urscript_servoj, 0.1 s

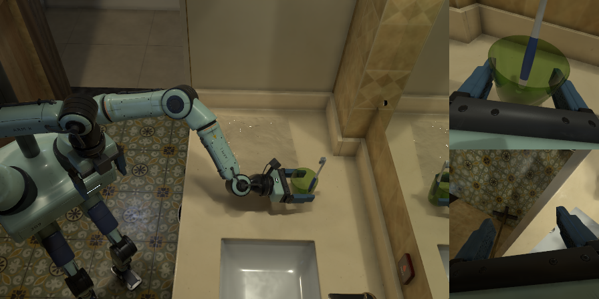R joints -48 23 2 70 -20 97 47, 294 45 1134, 0 0 -100, 0 100 0, 94. L joints 37 49 24 78 -145 59 -50, 535 566 858, 54 81 -24, 83 -56 -1, 83. Torso joints 280. Camera 918 -158 1961, -46 45 -77, 69 73 1
servoj([-0.8329, 0.3930, 0.0405, 1.2165, -0.3555, 1.6995, 0.8289]) # right
rq_move(0) # right
servoj([0.6541, 0.8467, 0.4214, 1.3599, -2.5287, 1.0215, -0.8734]) # left
rq_move(30) # left
set_torso([0.280])

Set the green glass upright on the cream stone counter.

servoj([0.6580, 0.8561, 0.4179, 1.3625, -2.5405, 1.0256, -0.8598]) # left
rq_move(57) # left
